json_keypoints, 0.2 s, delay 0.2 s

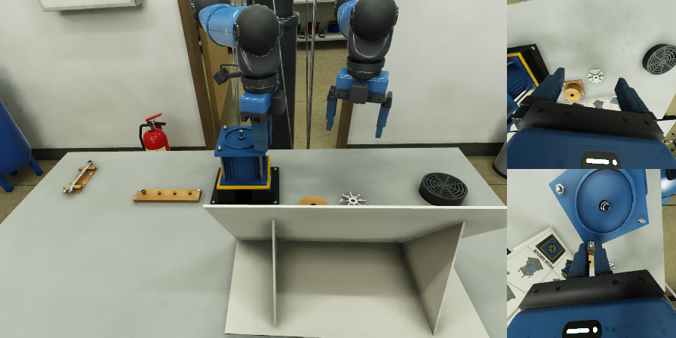R 515 -30 171, 0 0 -100, -95 30 0, 15. L 460 171 169, 0 0 -100, 34 94 0, 94. Camera 1042 -4 525, -78 -7 -63, -5 100 -6
{"right": {"points": [514.7, -30.5, 291.0, 531.2, -35.5, 171.0, 498.1, -25.1, 171.0]}, "left": {"points": [459.7, 171.1, 289.1, 478.8, 224.7, 169.0, 440.3, 117.4, 169.1]}}

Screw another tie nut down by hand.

{"right": {"points": [511.4, -29.8, 291.6, 528.5, -27.8, 171.6, 494.0, -31.3, 171.6]}, "left": {"points": [459.7, 171.2, 289.1, 478.9, 224.7, 169.0, 440.4, 117.4, 169.1]}}
